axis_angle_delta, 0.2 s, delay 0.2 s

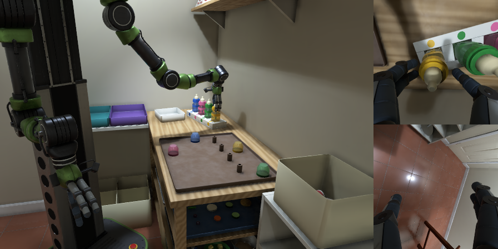R 471 -319 908, 66 -17 -73, 71 -18 68, 126, tips 0 -75 146, 12 74 147, -12 74 147. L 302 791 928, 0 -1 -100, -65 76 0, 63, tips 0 40 145, 12 -41 147, -12 -40 147. Base. Camera 994 -642 1350, -51 80 -32, 84 54 0

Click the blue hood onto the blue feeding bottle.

right position: 0.0 0.0 0.0; index: 0.0 0.0 0.0; middle: 0.0 0.0 0.0
left position: 0.0 0.0 1.7; gripper: 6.6; thumb: 0.0 0.2 0.0; index: 0.0 -0.1 0.0; middle: 0.0 -0.1 0.0
base: 0.0 0.0 0.0
